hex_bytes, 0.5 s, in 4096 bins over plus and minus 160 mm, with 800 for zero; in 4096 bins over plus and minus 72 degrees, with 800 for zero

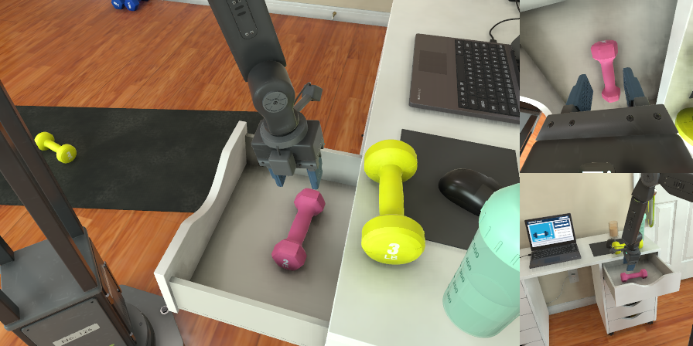R 57 479 462, 25 97 6, 92 -22 -32, 50. Camera 596, -1 72 70, 100 2 0

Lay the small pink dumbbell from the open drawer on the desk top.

8207E684D7F47FD83676F
